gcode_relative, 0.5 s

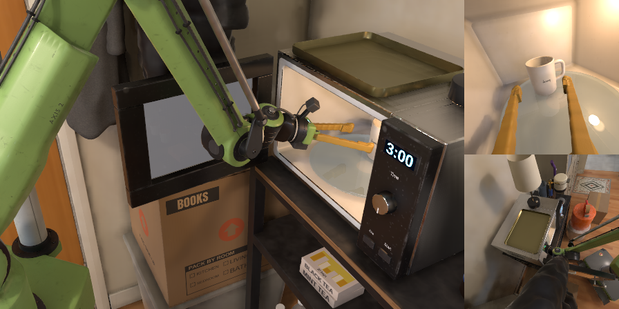R 576 701 63, 83 50 -25, 51 -86 1, 90. Camera 572 -323 612, -26 81 -53, 95 31 1

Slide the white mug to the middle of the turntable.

G91 G1 X37.2 Y23.2 Z-3.6 A0.7 B-1.3 C-2.3 S90.0
